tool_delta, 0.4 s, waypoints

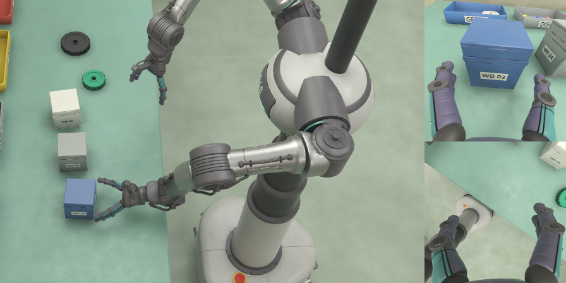R -7 1226 966, -18 97 -19, -72 0 69, 82, tips 0 -47 96, 8 46 97, -8 46 97. L -101 1373 748, -95 31 -1, -1 0 100, 83, tips 0 50 96, 8 -50 97, -8 -49 97. Camera 1415, 10 82 56, 99 -12 0

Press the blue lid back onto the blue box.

R500500500500500500501t500500500 L527500428t500500500i500500500m500500500
